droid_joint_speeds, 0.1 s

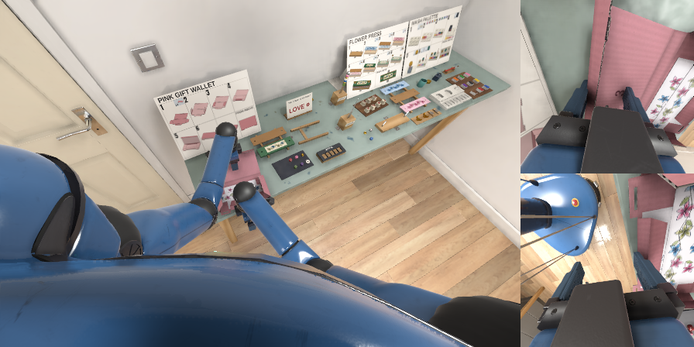R joints -52 11 83 1 -97 -68, 331 117 17, -3 -2 -100, 86 51 -4, 92. L joints 4 19 76 -1 -92 -63, 563 252 37, 6 3 -100, -86 -51 -6, 63. Torso joints 735. Base. Head 13 61. Camera 92 14 843, 47 11 -87, 22 -97 0

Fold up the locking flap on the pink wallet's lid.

[0.00, 0.02, -0.02, 0.00, 0.00, 0.00, 0.00, 0.00, 0.01, -0.01, 0.00, 0.02, -0.01, 0.28, 0.001, 0.000, 0.000, 0.00, 0.00, 0.00]
